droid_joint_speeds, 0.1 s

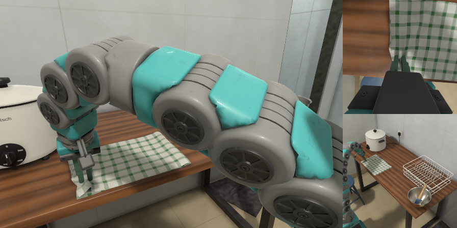R joints -23 8 -12 13 10 29 36, 537 354 18, 34 0 -94, 1 -100 0, 8. Torso joints 182. Camera 61 345 341, 84 -42 -34, -45 -89 -1

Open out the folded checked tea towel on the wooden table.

[0.00, -0.01, -0.02, 0.01, 0.00, -0.02, 0.01, 0.92, 0.000]
